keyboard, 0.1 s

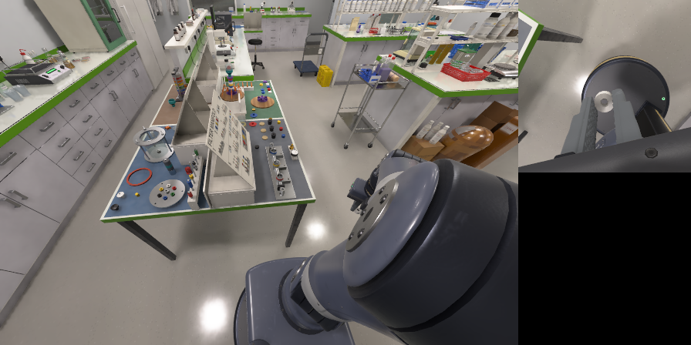R 317 493 272, 8 99 12, 83 0 -55, 19. Base. Head -6 49. Camera 751, 0 75 66, 100 0 0

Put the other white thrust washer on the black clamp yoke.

> x5 B 0 28 0.0
